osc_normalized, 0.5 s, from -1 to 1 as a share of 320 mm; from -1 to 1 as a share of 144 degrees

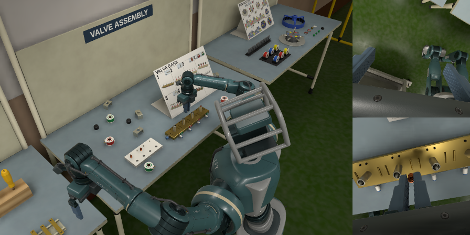R 480 -399 927, 0 1 -100, -23 -97 -1, 10. L 395 427 1189, 0 0 -100, 0 -100 0, 110. Base. Camera -115 796 2039, 36 -66 -66, -88 -48 0

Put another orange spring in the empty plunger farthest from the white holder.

[-0.045, -0.119, -0.033, 0.000, 0.000, 0.000, 0.87, 0.000, 0.000, 0.000, 0.000, 0.000, 0.000, -1.00, 0.000, 0.000, 0.000]
